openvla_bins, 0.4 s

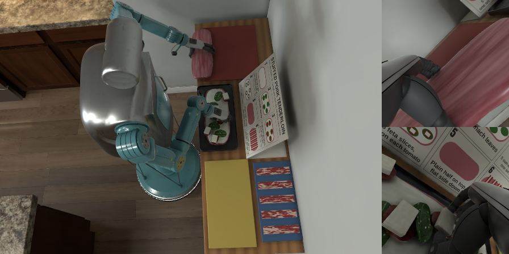R 151 -33 1606, 10 38 92, 98 14 -16, 18, tips 17 23 107, 17 68 108, 6 43 65. L 67 -407 1798, 36 38 85, -93 9 36, 96, tips 16 21 118, 22 -111 121, 2 -107 122. Base. Camera 2367, -9 -38 -92

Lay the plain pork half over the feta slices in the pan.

127 126 123 128 128 128 45 127 126 128 127 130 129 128 129 130 128 128 128 128 128 128 255 128 128 128 128 128 128 128 128 128 128 128 128
